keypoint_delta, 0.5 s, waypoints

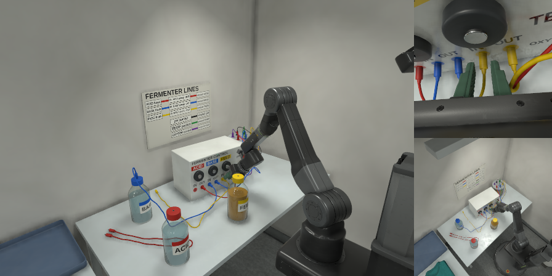R 98 687 1260, -58 70 42, 77 31 56, 22. Base. Camera 1537, -1 33 94, 100 3 0

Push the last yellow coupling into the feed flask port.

R526476476501501500501501500 B500500500
